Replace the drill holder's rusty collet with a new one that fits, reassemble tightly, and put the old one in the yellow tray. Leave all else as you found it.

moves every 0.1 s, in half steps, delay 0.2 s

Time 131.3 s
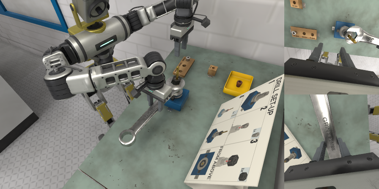C547 R503644362498600499423499564037e433590349 L533618416500600500441500419052e551585482

R504494511
R504494511
hold
hold
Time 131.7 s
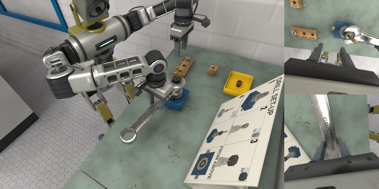C547 R504644364498600499423499564037e434590350 L533618416500600500441500419052e551585482

R495496512500506500500
R487496518501512498500
R478494526501522498500
R472494534501528498500
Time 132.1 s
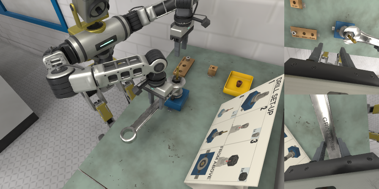C547 R503644365498600499425500566037e433590350 L533618416500600500441500419052e551585482

R469494540501530498500
R472494542501530498500
R474494543503530500500
R476494548503530500500
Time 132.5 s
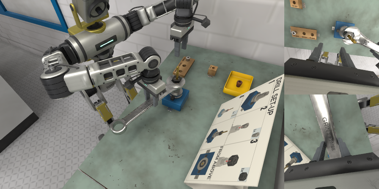C547 R497643371498600499439500579037e429588348 L533618416500600500441500419052e551585482

R477496549503532500500
R480496549503532500500
R483494551503530500500
R486494551503530500500
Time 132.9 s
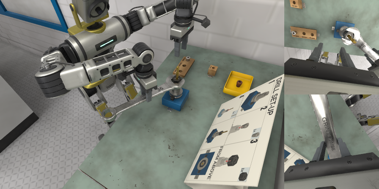C547 R492643378498600499459501591037e428585348 L533618416500600500441500419052e551585482

R490494546503526500500
R496494539503520500500
R500494528
hold
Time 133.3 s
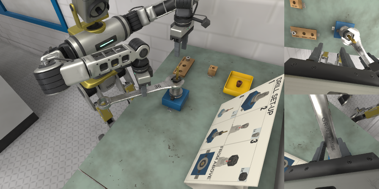C547 R489643385498600499476501597038e429583350 L533618416500600500441500419052e551585482

hold
R503494515
R505494509504498498500
R506496505504494498500
R507496501504492498500
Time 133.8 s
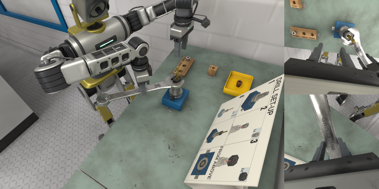C547 R489643386498600499478501598038e429583350 L533618416500600500441500419052e551585482

R503496497503492497500
R498496496
R490496494
R487496494
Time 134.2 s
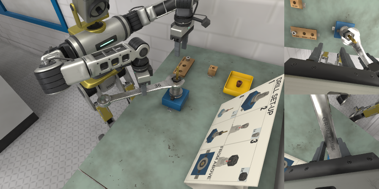C547 R490643385499600500475500597037e428584349 L533618416500600500441500419052e551585483

R487496494
R488498495
R490496497
R490496497e492490501
